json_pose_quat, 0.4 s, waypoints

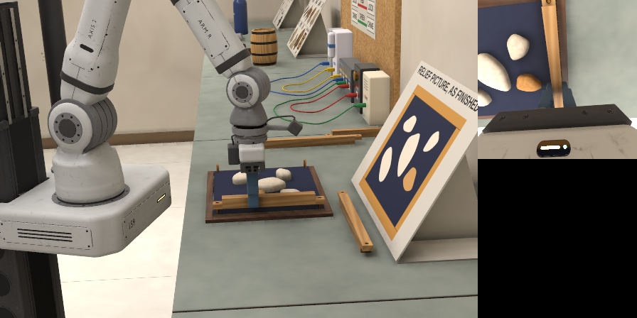R 428 -14 37, 0 0 -100, 32 -95 0, 17. Camera 816 -1291 533, -29 91 -30, 95 29 -5
{"arm": {"position": [0.428, -0.014, 0.037], "rotation": [0.000, -0.987, -0.162, 0.002], "gripper": 0.017}}

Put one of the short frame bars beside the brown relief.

{"arm": {"position": [0.428, -0.014, 0.031], "rotation": [0.000, -0.987, -0.158, 0.001], "gripper": 0.011}}
